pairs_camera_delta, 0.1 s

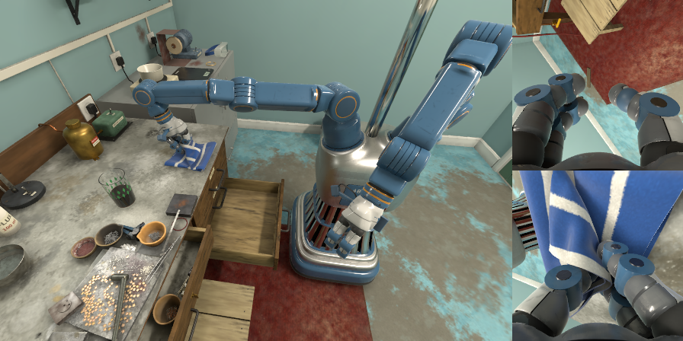R -273 -94 888, 36 71 60, -92 17 35, 0, tips 0 -5 116, 17 9 120, -17 9 120. L 194 163 527, -44 85 28, 61 5 79, 22, tips 0 23 115, 15 -21 117, -15 -22 117. Camera 1342, 1 -73 -69

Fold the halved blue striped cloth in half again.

R: position x=-2 y=+0 z=+1 rotation rx=+0.0 ry=-0.6 rz=+0.6 thumb thumb_x=+0 thumb_y=+8 thumb_z=-5 index index_x=-1 index_y=-6 index_z=-3 middle middle_x=+1 middle_y=-7 middle_z=-3 | L: position x=+0 y=+0 z=+0 grip=+1 thumb thumb_x=+0 thumb_y=+0 thumb_z=+0 index index_x=+0 index_y=-1 index_z=+1 middle middle_x=+0 middle_y=+0 middle_z=+0
